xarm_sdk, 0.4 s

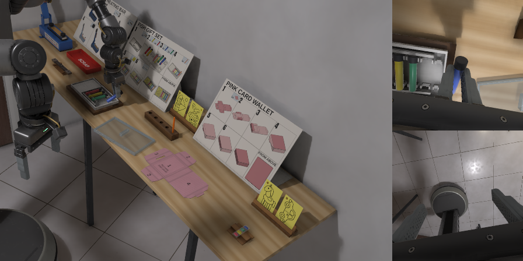R 578 -257 431, 0 0 -100, 0 -100 0, 110. L 307 575 82, 9 8 -99, 86 -52 3, 14. Base. Camera 1199 -946 1226, -25 76 -60, 91 39 11
right.set_servo_cartesian([577.8, -257.3, 431.4, 180.0, 0.1, 0.0])
right.set_gripper_position(850)
left.set_servo_cartesian([306.6, 574.8, 82.3, 178.0, -6.8, 59.1])
left.set_gripper_position(104)
base.move(0.0, 0.0, 0.0)

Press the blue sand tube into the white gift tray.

right.set_servo_cartesian([577.9, -257.3, 431.4, 180.0, 0.0, 0.0])
left.set_servo_cartesian([258.0, 580.6, 71.6, 179.4, 10.2, 61.3])
left.set_gripper_position(0)
